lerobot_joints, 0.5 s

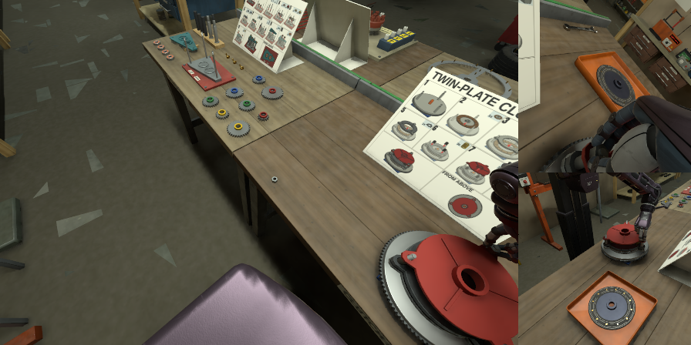R joints 106 15 -138 78 91 -79 138, 565 -171 974, -1 1 -100, 18 -98 -1, 10, tips 12 28 104, 20 49 105, 5 52 105, -8 36 47, -18 36 43. Torso joints 720. Base. Head 50 55. Camera 98 55 1430, 37 44 -82, 77 -64 0
{"j1.pos": 106.4, "j2.pos": 14.6, "j3.pos": -137.7, "j4.pos": 78.2, "j5.pos": 91.0, "j6.pos": -79.3, "j7.pos": 138.3, "grip.pos": 12, "thumb_x.pos": 11.9, "thumb_y.pos": 28.0, "thumb_z.pos": 103.9, "index_x.pos": 19.6, "index_y.pos": 48.7, "index_z.pos": 105.0, "middle_x.pos": 4.9, "middle_y.pos": 52.3, "middle_z.pos": 104.9, "ring_x.pos": -8.3, "ring_y.pos": 35.8, "ring_z.pos": 46.8, "little_x.pos": -18.2, "little_y.pos": 35.5, "little_z.pos": 42.7, "t1.pos": 719.9, "forward.pos": 0.0, "left.pos": 0.0, "turn_left.pos": 0.0, "pan.pos": 50.0, "tilt.pos": 54.9}

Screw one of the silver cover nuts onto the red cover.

{"j1.pos": 106.6, "j2.pos": 13.8, "j3.pos": -138.0, "j4.pos": 77.0, "j5.pos": 92.6, "j6.pos": -80.1, "j7.pos": 139.4, "grip.pos": 14, "thumb_x.pos": 12.0, "thumb_y.pos": 26.2, "thumb_z.pos": 104.1, "index_x.pos": 19.9, "index_y.pos": 50.0, "index_z.pos": 104.9, "middle_x.pos": 5.1, "middle_y.pos": 53.4, "middle_z.pos": 104.8, "ring_x.pos": -8.7, "ring_y.pos": 35.2, "ring_z.pos": 47.3, "little_x.pos": -17.6, "little_y.pos": 34.8, "little_z.pos": 42.5, "t1.pos": 717.2, "forward.pos": 0.0, "left.pos": -0.1, "turn_left.pos": 0.0, "pan.pos": 49.9, "tilt.pos": 54.9}
